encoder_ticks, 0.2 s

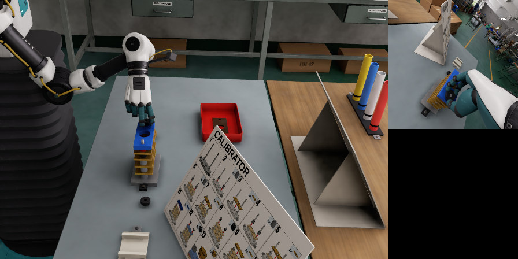R joints 25 -6 95 -47 -111 70, 453 -299 965, 0 0 -100, 3 -100 0, 14, tips 13 30 123, 32 58 124, 5 60 124, -10 43 56, -22 42 51. Torso joints 400. Base. Camera 498 -1347 1683, 8 81 -58, 100 -8 3
2330,1979,3127,1513,780,2842,14,13,30,123,32,58,124,5,60,124,-10,43,56,-22,42,51,400,0,0,2048

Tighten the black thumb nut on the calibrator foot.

2335,1980,3120,1515,777,2849,0,22,66,106,19,36,114,5,44,117,-10,43,56,-22,42,51,400,0,0,2048
